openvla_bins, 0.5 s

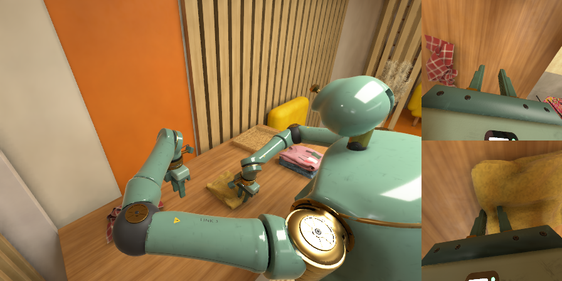R 151 268 922, -6 79 61, -66 -49 57, 24. L -116 184 711, 7 87 50, 66 34 -67, 32. Base. Camera 1477, -6 -87 -50

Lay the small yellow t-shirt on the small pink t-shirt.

125 127 130 140 121 137 34 128 128 128 128 128 128 73 128 128 128
